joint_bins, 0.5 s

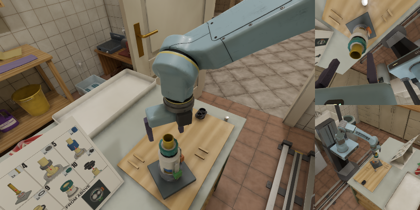R joints 17 30 36 97 -39 70 -137, 561 70 255, 0 0 -100, -60 -80 0, 72. Torso joints 555. Camera 411 306 603, 50 -54 -68, -79 -61 -9

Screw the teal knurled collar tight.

133 136 134 131 120 120 95 254 128
